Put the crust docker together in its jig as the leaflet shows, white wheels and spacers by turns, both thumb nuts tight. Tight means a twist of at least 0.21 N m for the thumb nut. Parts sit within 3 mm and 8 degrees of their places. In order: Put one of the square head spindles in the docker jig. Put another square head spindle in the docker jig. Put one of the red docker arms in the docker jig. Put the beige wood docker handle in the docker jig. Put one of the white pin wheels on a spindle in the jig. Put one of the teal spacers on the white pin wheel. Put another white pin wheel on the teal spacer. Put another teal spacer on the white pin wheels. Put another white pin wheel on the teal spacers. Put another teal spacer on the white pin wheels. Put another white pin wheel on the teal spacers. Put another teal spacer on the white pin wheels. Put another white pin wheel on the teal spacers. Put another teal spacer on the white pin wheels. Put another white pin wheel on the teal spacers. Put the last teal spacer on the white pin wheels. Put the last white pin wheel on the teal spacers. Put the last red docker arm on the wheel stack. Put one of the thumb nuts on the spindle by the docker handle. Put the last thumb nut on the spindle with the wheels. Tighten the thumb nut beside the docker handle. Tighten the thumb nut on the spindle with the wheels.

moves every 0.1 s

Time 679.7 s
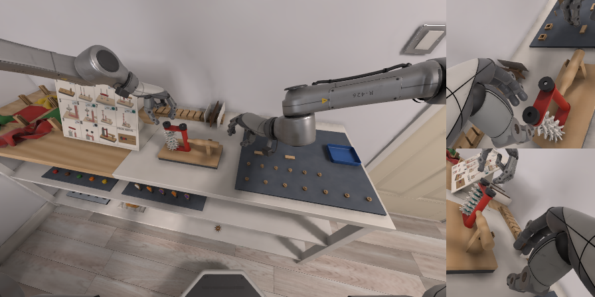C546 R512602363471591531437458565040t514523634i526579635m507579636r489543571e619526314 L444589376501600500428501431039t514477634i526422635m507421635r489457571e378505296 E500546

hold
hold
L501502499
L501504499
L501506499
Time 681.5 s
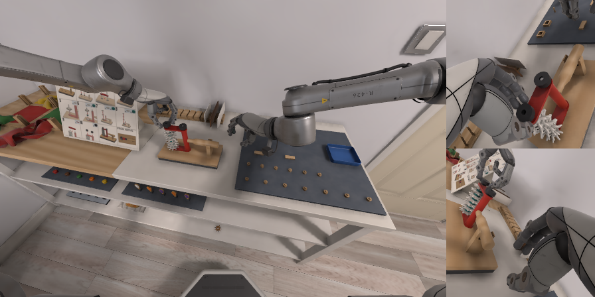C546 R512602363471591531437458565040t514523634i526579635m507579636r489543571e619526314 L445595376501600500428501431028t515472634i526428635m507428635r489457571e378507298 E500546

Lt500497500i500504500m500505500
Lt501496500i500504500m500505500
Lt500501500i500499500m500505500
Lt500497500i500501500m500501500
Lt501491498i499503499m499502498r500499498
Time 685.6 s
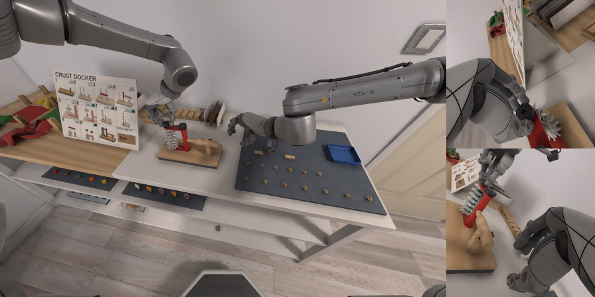C546 R512602363471591531437458565040t514523634i526579635m507579636r489543571e618526314 L444594376500600500597500477022t515470634i526431635m507433635r489454560e411507321 E500546

L500499499500537500500t499486496
L499500499501537500500t499486496
L500499499501537500500t499487496
L500499498500537499500t499487496
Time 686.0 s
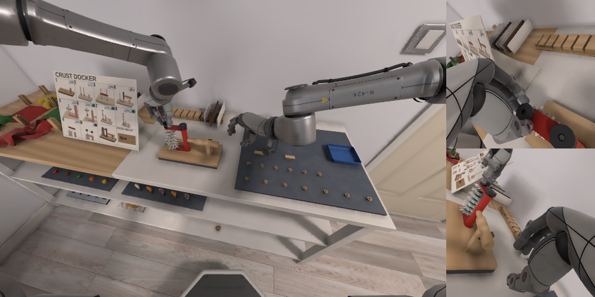C546 R512602363471591531437458565040t514523634i526579635m507579636r489543571e619526314 L445594376499600500571500430022t515470634i526431635m507433635r489454560e400505315 E500546

L499500499500537499500t499487496
L499500499501538499500t499487497e470503481
L500500499501538499500t499486497
L500499499500537499500t499486497
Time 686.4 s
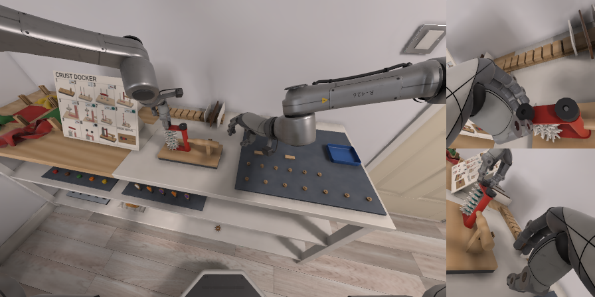C545 R512602363471591531437458565040t514523634i526579635m507579636r489543571e619526314 L445595376500600500524500403022t515470634i526431635m507433635r489454560e388506307 E500546

L500500499500537499500t499486496
L500500499500537499500t499486496
L500500499500537499500t499486496
L500500499500533499500t498487496
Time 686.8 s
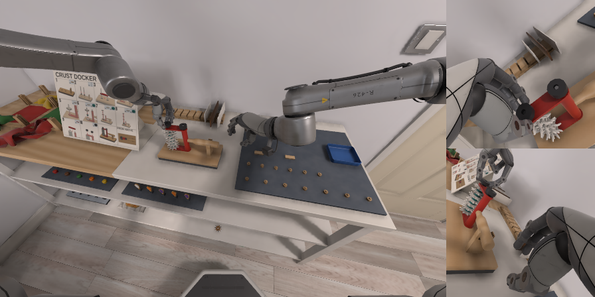C545 R512602363471591531437458565040t514523634i526579635m507579636r489543571e619526314 L445595376499600500471500404022t515470634i526431635m507433635r489454560e377511300 E500546

L500500499500527498500t498487496
L500500500500520498500t498487496
L500500500500514498500t498487497
L500500499499507499500t498487497e494516501
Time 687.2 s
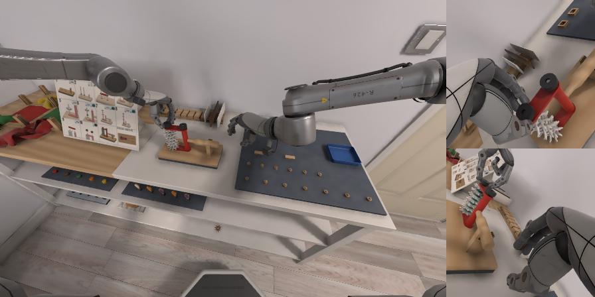C546 R512602363471591531437458565040t514523634i526579635m507579636r489543571e619526314 L445595376500600501446501416022t515470634i526431635m507433635r489454560e372519297 E500546

Lt498486497
Lt498486496
Lt498486496
L501500499500500500500t499490498i499505499m500504499
Lt499497500i500502500m500502500
Lt500501500i500499500m500499500
L500500499
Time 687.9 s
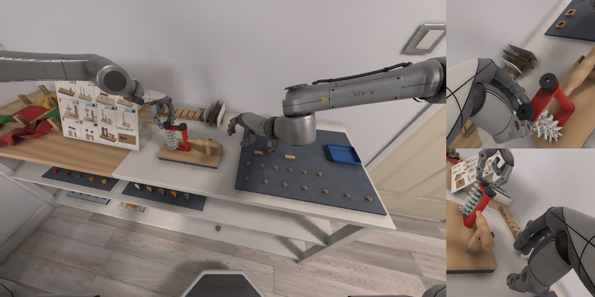C545 R512602363471591531437458565040t514523634i526579635m507579636r489543571e619526314 L445595376500600500446500416024t515471634i526430635m507432635r489454560e371521297 E500546

Lt500501500i500499500
Li500499500m500499500
Lt500503500i500497500m500497500
Lt499506500i500493500m500490500r500501503
Lr500502506
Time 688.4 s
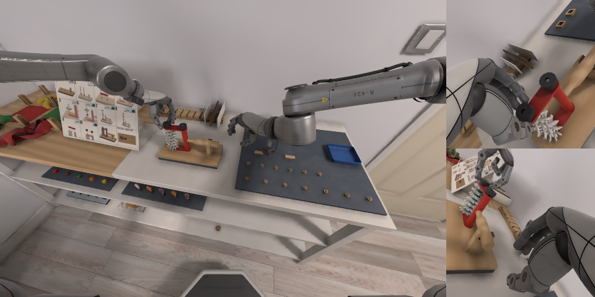C546 R512602363471591531437458565040t514523634i526579635m507579636r489543571e619526314 L445595376500600500446500416031t514474634i526426635m507428635r489454561e371521297 E500546

Lt500503500r500502508
Lr500502507
Lr500501505
L501498499500499500500
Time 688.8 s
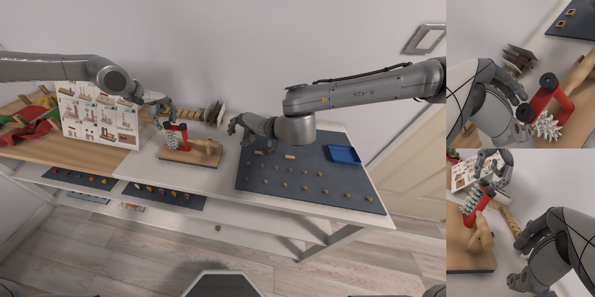C546 R512602363471591531437458565040t514523634i526579635m507579636r489543571e619526314 L445595376500600500446500416040t514477634i526422635m507421635r489457570e371521297 E500546

L501498499500493500500r500500502
L501498498500486500500
L501497498500478500500
L500497498500471500500i500499500
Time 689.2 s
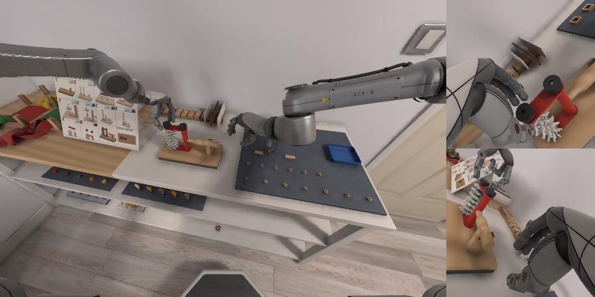C546 R512602363471591531437458565040t514523634i526579635m507579636r489543571e619526314 L445595376501600500462500407040t514477634i526422635m507421635r489457571e373516298 E500546

L500496499500462501500
L501496499500454501500
L502497500500451501500e539482527
L501498500500450502500
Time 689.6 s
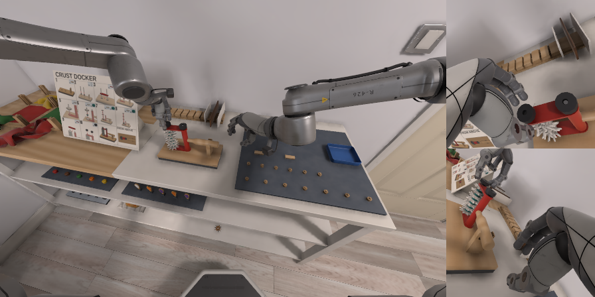C545 R512602363471591531437458565040t514523634i526579635m507579636r489543571e619526314 L444594376502600500523499403040t514477634i526421636m507421635r489457571e383509304 E500546

L501498499500451502500
L501499498500450502500
L501499498499451502500e544501528
L500500498499451501500
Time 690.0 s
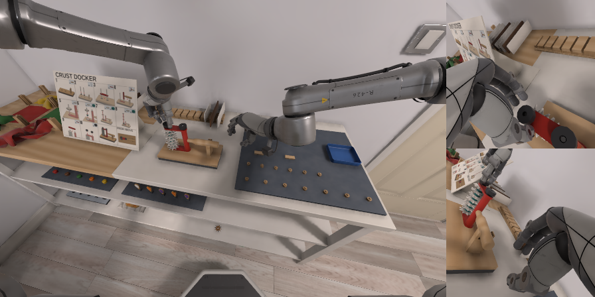C546 R512602363471591531437458565040t514523634i526579635m507579636r489543571e618526314 L444594376501600501581499441040t514477634i526421636m507421635r489457571e400507315 E500546

L500500498499451501500
L500500498499450501500
L501500499499450501500
L501500499499451500500e524520517
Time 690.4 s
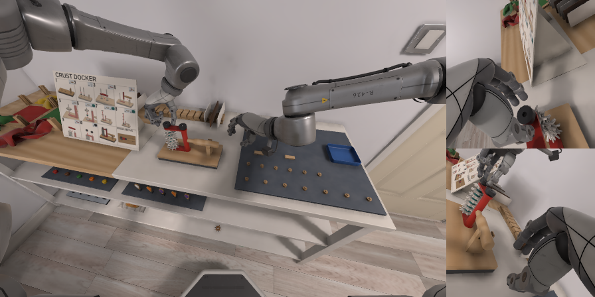C546 R512602363471591531437458565040t514523634i526579635m507579636r489543571e618526314 L444594376500600501600500509040t514477634i526421636m507421635r489457571e411512324 E500546

L501500498499451500500e524514513
L500500498499451500500
L500499499499451499500e510520511
L500500499499451499500
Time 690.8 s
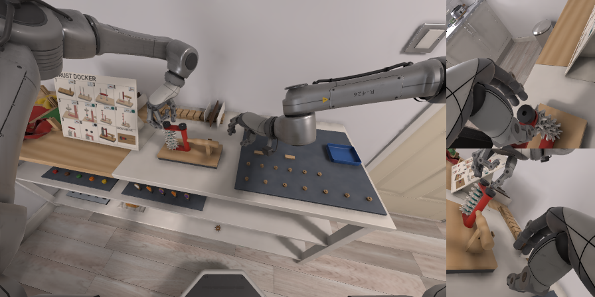C546 R512602363471591531437458565040t514523634i526579635m507579636r489543571e618526314 L445593376500600500569500572040t514477634i526421636m507421635r489457571e417518328 E500546

L500500499500451499500
L500500498500452499500
L499500498500451499500
L499500499500451499500
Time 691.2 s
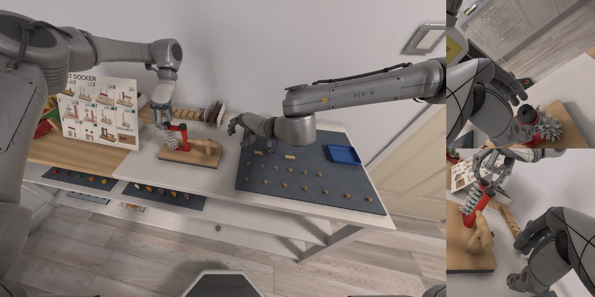C546 R512602363471591531437458565040t514523634i526579635m507579636r489543571e619526314 L445593376499600500506500600040t514477634i526421636m507421635r489457571e412525329 E500546

L499500499500451499500e473510492
L499499499500451498500
L499499498500451498500
L499499499500451498500
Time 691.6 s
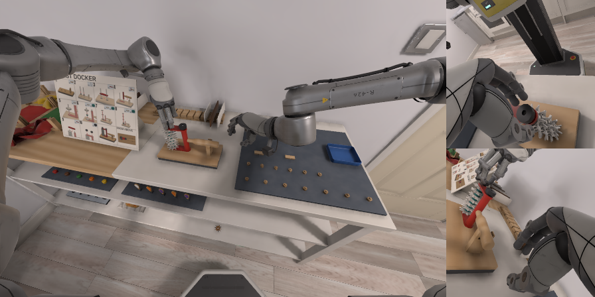C546 R512602363471591531437458565040t514523634i526579635m507579636r489543571e619526314 L445594376499600499439500580040t514477634i526421636m507421635r489457571e399527323 E500546

L500499499501451498500
L500499499501450499500
L499498498501450499500
L499498499501451498500
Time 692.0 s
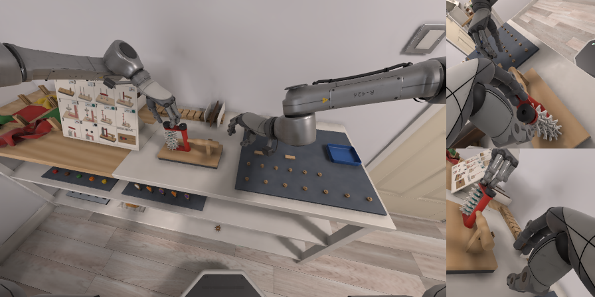C546 R512602363471591531437458565040t514523634i526579635m507579636r489543571e619526314 L445594376498600499402499520040t514477634i526421636m507421635r489457571e383524311 E500546

L500499499502451498500
L501500499502452499500
L501500499501457499500
L501499499501465499500
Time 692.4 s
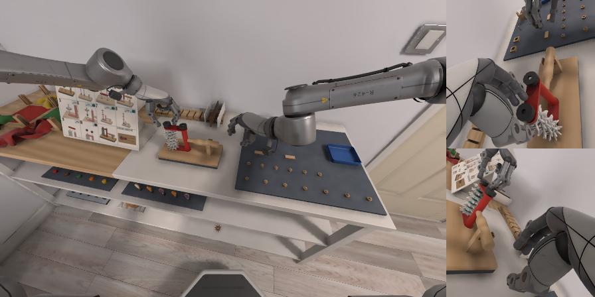C545 R512602363471591531437458565040t514523634i526579635m507579636r489543571e619526314 L445594376500600499411499454040t514477634i526421636m507421635r489457571e376515301 E500546

L500500499502474499500
L500500498502481499500
L500500498501490500500
hold
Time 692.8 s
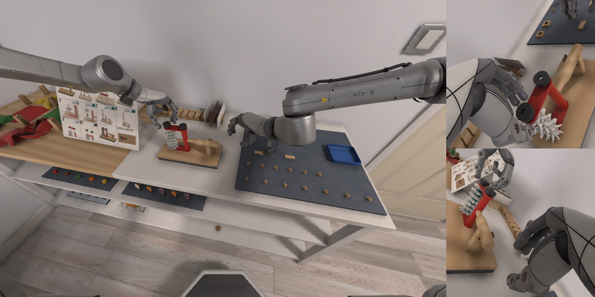C545 R512602363471591531437458565040t514523634i526579635m507579636r489543571e619526314 L444595376501600500428501431040t514477634i526421636m507421635r489457571e378508298 E500546

L501499499
L501499499500500500500t500498500i500502500m500501500
Lt501494500i500505500m500505500
Li500505500
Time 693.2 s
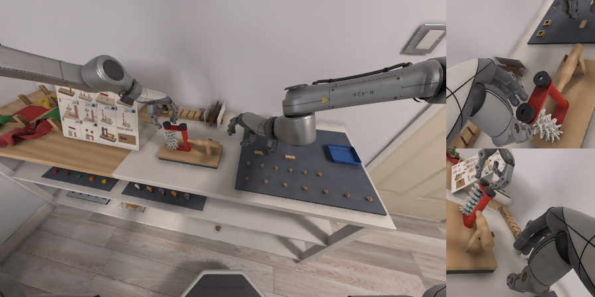C546 R512602363471591531437458565040t514523634i526579635m507579636r489543571e619526314 L445595376501600500428501430036t514475634i526423636m507423635r489457571e378507298 E500546

Lt501495500i500506500m500505500
L500499499t501496500i500506500m500505500
Lt501496500i500506500m500505500
Lt500501500i500506500m500505500
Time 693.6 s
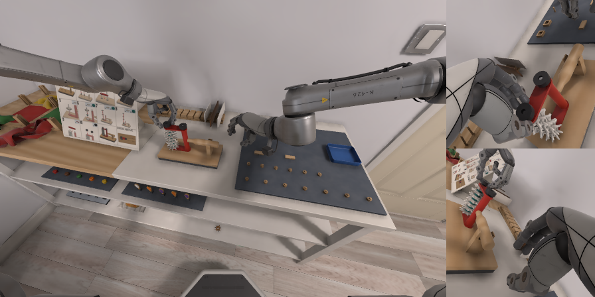C546 R512602363471591531437458565040t514523634i526579635m507579636r489543571e619526314 L445595376501600500428501430025t515471634i526429636m507429635r489457571e378507298 E500546

Lt500501500i499501500m500505500
L500499499500501500500t500496499i499503499m500501500
L501500499500505500500t501488498i499504499m499501499r500500498
L501500498500511500500t502483496i499506498m499503498r500500497
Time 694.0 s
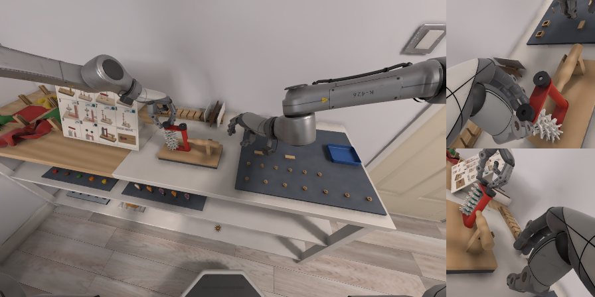C545 R512602363471591531437458565040t514523634i526579635m507579636r489543571e619526314 L445595376501600500426501433024t515471634i526431636m507431635r489457571e377509298 E500546

L500499499500517500500t501485496i499507498r500500497
L500499499500523500500t501486496i499509497m500505498r500500497
L501499499500530500500t501486496r500500497e500524514
L501499499500535500500t501486496r500500497
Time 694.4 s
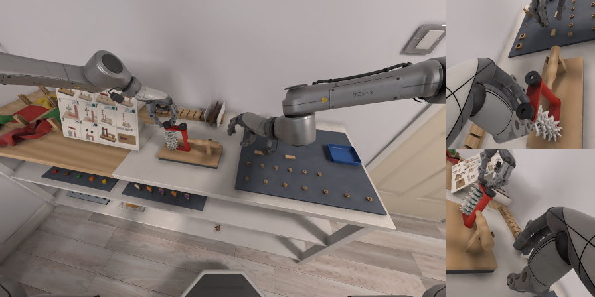C546 R513602363471591531437458565040t514523634i526579635m507579636r489543571e619526314 L445595376500600500409500460022t515469634i526430636m507431635r489457567e375517301 E500546

L501499499500537500500t501486496r500500497
L501499499500538500500t501486496r500499497
L501499499500538500500t500486496r500499497
L501499499500538500500t500486496r500499497
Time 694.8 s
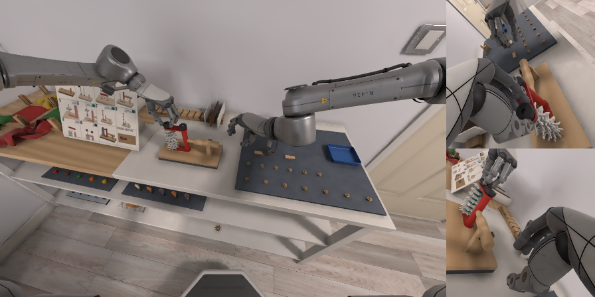C546 R512602363471591531437458565040t514523634i526579635m507579636r489543571e619526314 L445595376501600500401501513022t515469634i526430636m507431635r489456563e380525309 E500546

L501499499500538501500t500486496r500499498
L501499499500538501500t500486496
L501499499500537501500t500487496r500498499e536506526
L501499499500538502500t500487496
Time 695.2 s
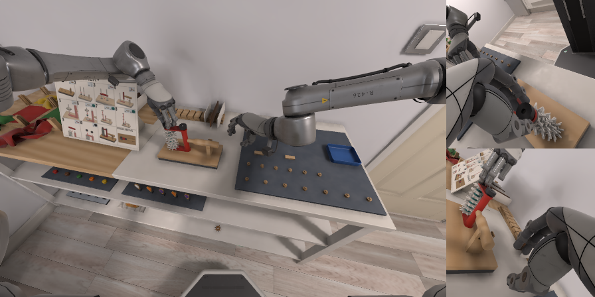C546 R512602363471591531437458565040t514523634i526579635m507579636r489543571e619526314 L445595376502600500422502563022t515469634i526430636m507431635r489455561e392529319 E500546

L500499498500538502500t500487496
L500499498500538502500t500487496
L500499499500538502500t500486496
L500499499501535502500t500486496
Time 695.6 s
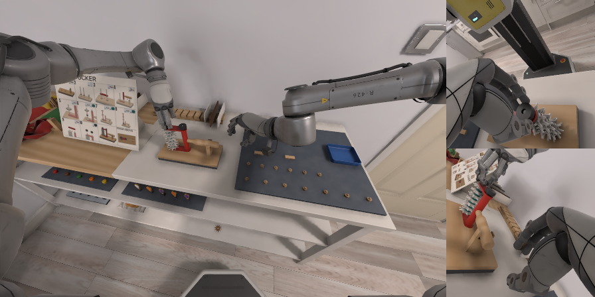C546 R512602363471591531437458565040t514523634i526579635m507579636r489543571e619526314 L445595376502600499467501594022t515469634i526430636m507432635r489453561e404530326 E500546

L500499499501523502500t500486497
Lt500486497
Lt500486497
L499499499t500486496
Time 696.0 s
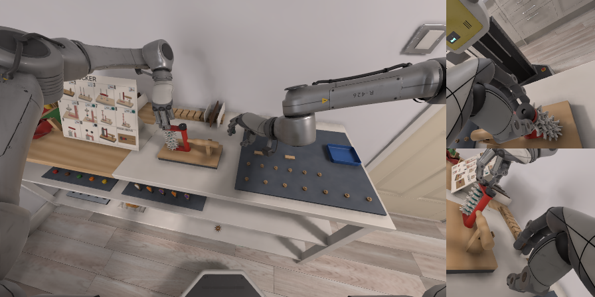C546 R512602363471591531437458565040t514523634i526579635m507579636r489543571e619526314 L445595376500600500486500599022t515469634i526430636m507432635r489453561e408529328 E500546

Lt499486496
L499499499500500500500t499486496
L499499499500508500500t499486496
L499499498500523500500t499486496
L500499498500534500500t499486496
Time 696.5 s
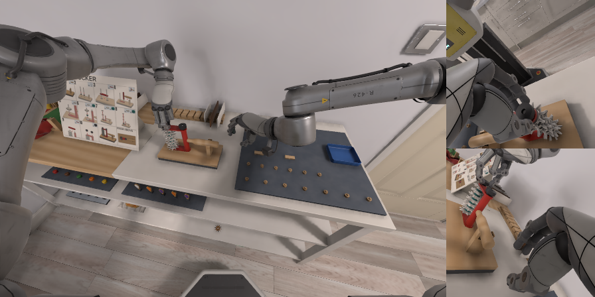C546 R512602363471591531437458565040t514523634i526579635m507579636r489543571e619526314 L445595376501600500501500600022t515469634i526430636m507432635r489453560e410529329 E500546

L500499499500537500500t499486496e521489504
L500499499501538501500t499486496
L500499499501538501500t499486496e517479499
L500499498500538501500t499486496
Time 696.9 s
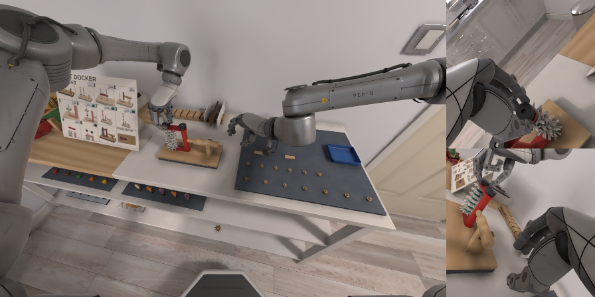C546 R512602363471591531437458565040t514523634i526579635m507579636r489543571e618526314 L445595376500600500547500588022t515469634i526430636m507432635r489453561e416522329 E500546

L499499498500537500500t499486496
L499499499500537500500t499486496e503483494
L499499499501538500500t499486496
L499499499501538500500t499486496
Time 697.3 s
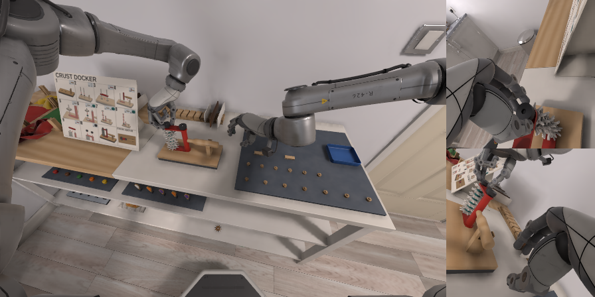C546 R512602363471591531437458565040t514523634i526579635m507579636r489543571e618526314 L445595376500600500590500544022t515469634i526430636m507432634r489453561e417514326 E500546

L499499499500537500500t499486496
L499499499500537500500t498486496
L500499499501537500500t498486496
L500499499501537500500t498486496
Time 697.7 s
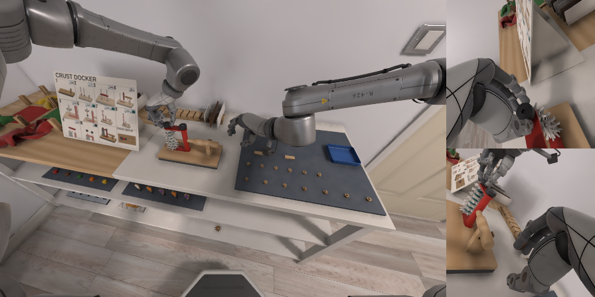C546 R512602363471591531437458565040t514523634i526579635m507579636r489543571e618526314 L444595376500600500600500491022t515469634i526430636m507432634r489453561e412508322 E500546

L499499499500537500500t498486496
L499499499500538500500t498486496
L500499499501537500500t498486496
L500499498501537499500t498486496i498510497
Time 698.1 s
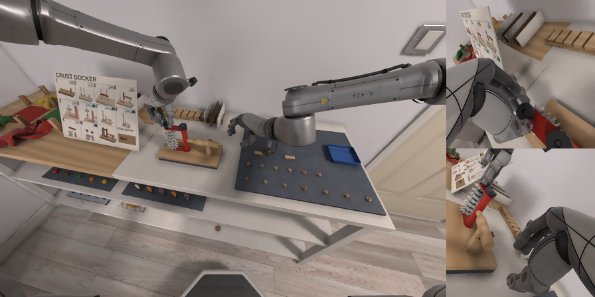C546 R512602363471591531437458565040t514523634i526579635m507579636r489543571e619526314 L444595376500600500580500440022t515469634i526430636m507432634r489453561e403505316 E500546

L500498498500537499500t498486496
L499499499500537499500t498486496m500503499
L500499499501537499500t498486496
L500499499501538499500t498486496
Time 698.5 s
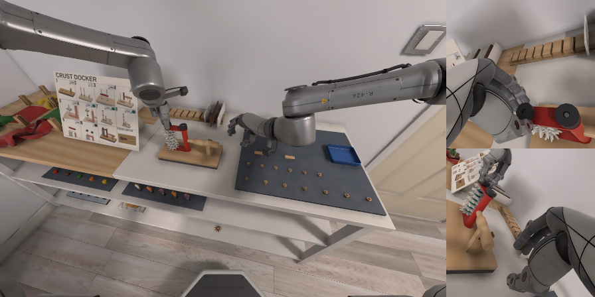C546 R512602363471591531437458565040t514523634i526579635m507579636r489543571e619526314 L445595376500600500537500407022t515469634i526430636m506432634r489453561e390506308 E500546

L500499499500538499500t498486496
L500499499500537499500t498486496
L500499499500537499500t497486496
L500499499500535499500t497486496
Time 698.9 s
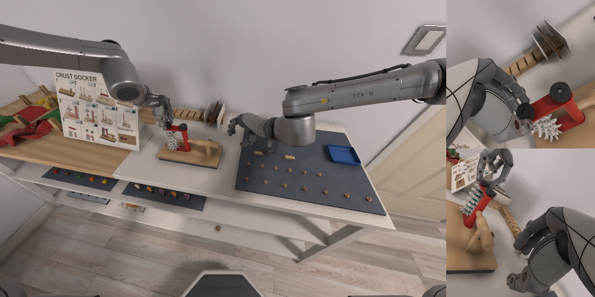C546 R512602363471591531437458565040t514523634i526579635m507579636r489543571e619526314 L445595376499600500483500401022t515469634i526430636m506432635r489453561e378511300 E500546

L500499500500530498500t497486496
L500499500500523498500t497486496
L500499500500517498500t497486496
L500499499500511499500t497486496e493519500
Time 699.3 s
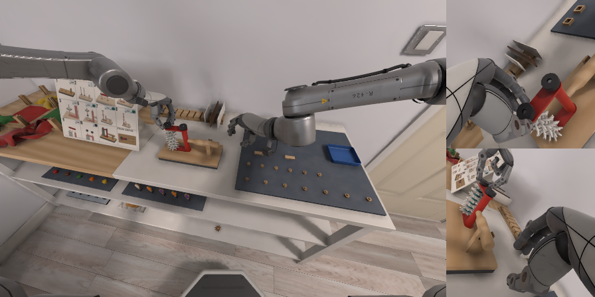C546 R512602363471591531437458565040t514523634i526579635m507579636r489543571e619526314 L445595376500600500449500414022t515469634i526430636m506432635r489453560e372518297 E500546

Lt497486496
Lt497486496
Lt497487496
Lt497486496
Lt498493499i499505499m500502500
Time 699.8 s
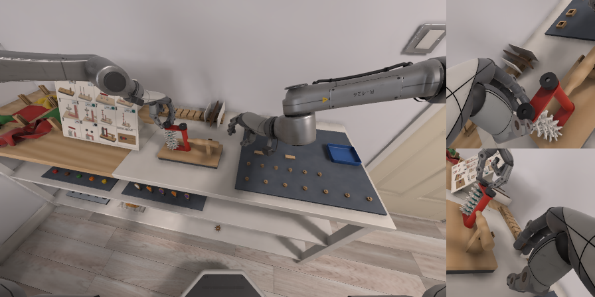C546 R512602363471591531437458565040t514523634i526579635m507579636r489543571e619526314 L445595376501600500446501416023t515470634i526430636m506432635r489453560e371520297 E500546

Lt500499500i500500501m500500501
Lt500501500i500499500m500499500
L501499499
Lt500501499i500499499m500499499
Lt500501500m500498500
Lt499504500i500495500m500494500
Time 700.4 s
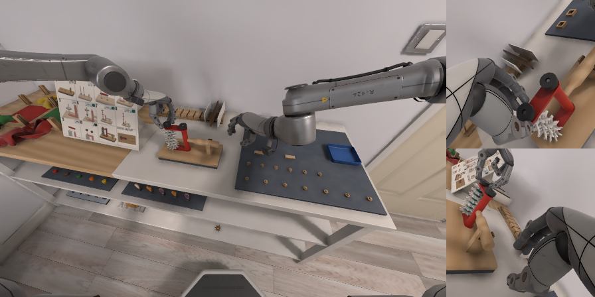C546 R512602363471591531437458565040t514523634i526579635m507579636r489543571e619526314 L445595376501600500446501416027t515472634i526428635m506430635r489453560e371520297 E500546

Lt499507500i500493500m500492500r500502505
Lt499505500m500493500r500501506
Lr500501506
Lr500501506
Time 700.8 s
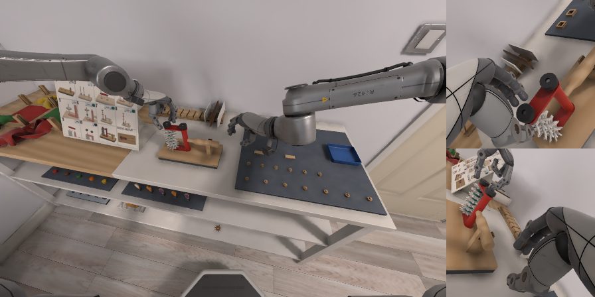C546 R512602363471591531437458565040t514523634i526579635m507579636r489543571e619526314 L445595376501600500446501416040t514478634i526422635m506422635r489455567e371520297 E500546

Li499500500
L500498499500497500500r500501503
L500498499500491500500r500501502
L501497498500483500500
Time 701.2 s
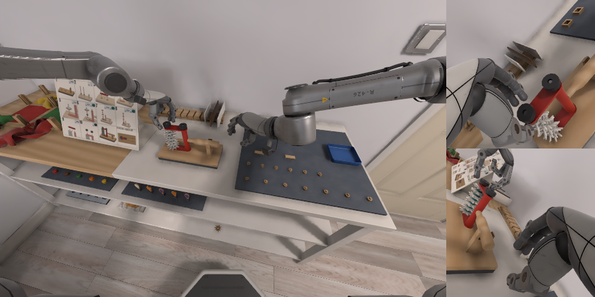C546 R512602363471591531437458565040t514523634i526579635m507579636r489543571e619526314 L445595376501600500453500412040t514478634i525422635m506422635r489457571e372519297 E500546

L501497498499475500500
L501497498499466501500
L501497499500459501500
L501496500501454501500
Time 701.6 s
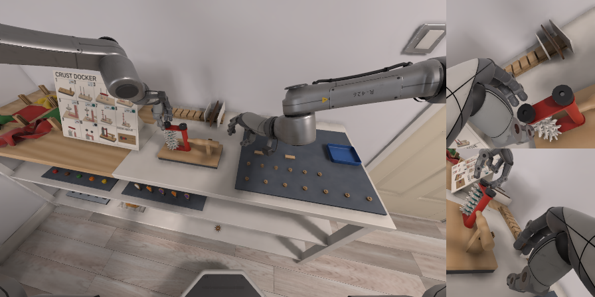C545 R512602363471591531437458565040t514523634i526579635m507579636r489543571e619526314 L444594376502600500503500400040t514478634i525422635m506422635r489457572e378511301 E500546

L501497499501452501500
L501498499500452502500e542488529
L501499499499452502500
L501499499499452502500
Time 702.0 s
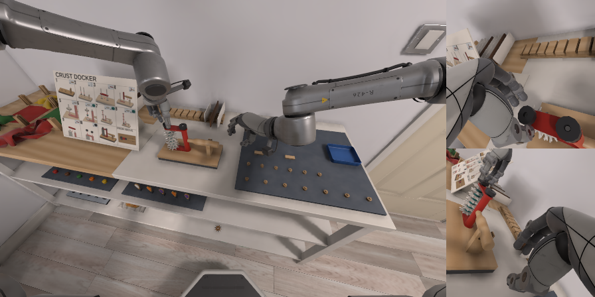C546 R512602363471591531437458565040t514523634i526579635m507579636r489543571e618526314 L444593376502600500566499425040t514478634i525422635m506422635r489457572e393506311 E500546

L500500498499452501500
L500500498499452501500
L501500498499452501500e537510523
L501500499499452501500
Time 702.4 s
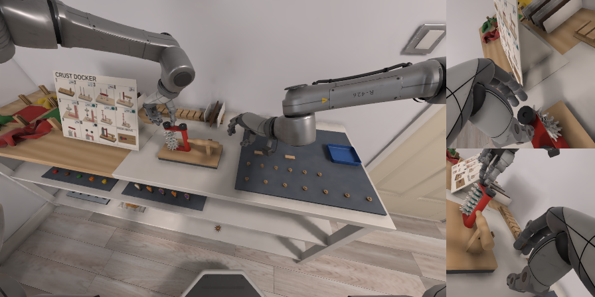C546 R512602363471591531437458565040t514523634i526579635m507579636r489543571e619526314 L444593376501600501599499485040t514478634i525422635m506422635r489457572e407509320 E500546

L501499499499452501500
L500500498499453501500
L500501498499453500500e521516513
L500501498499453500500
